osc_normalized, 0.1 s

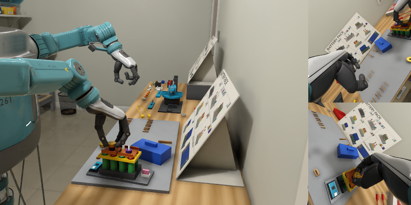R 478 -66 109, -1 0 -100, 93 37 -1, 17, tips 15 30 124, 24 62 125, 6 62 125. L 436 266 198, -1 0 -100, -97 25 1, 12, tips 18 -28 107, 18 -66 108, 6 -44 74. Camera 700 -760 442, -14 95 -28, 99 15 2

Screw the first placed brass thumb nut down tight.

[0.002, -0.005, -0.001, 0.004, -0.001, -0.328, 0.96, 0.000, 0.000, 0.000, 0.000, 0.000, 0.000, 0.000, 0.000, 0.000, 0.000, 0.000, 0.000, 0.000, 0.000, 0.000, 0.76, 0.000, 0.000, 0.000, 0.000, 0.000, 0.000, 0.000, 0.000, 0.000]
